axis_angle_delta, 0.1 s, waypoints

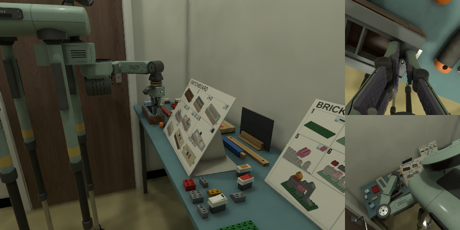R 517 102 827, 0 0 -100, 44 -90 0, 8. Base. Camera 255 -994 1184, 29 90 -32, 95 -31 -1

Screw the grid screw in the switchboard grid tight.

position: 0.0 0.0 0.0; rotation: 0.00 0.00 -1.00 9.9; gripper: 0.0
base: 0.0 0.0 0.0
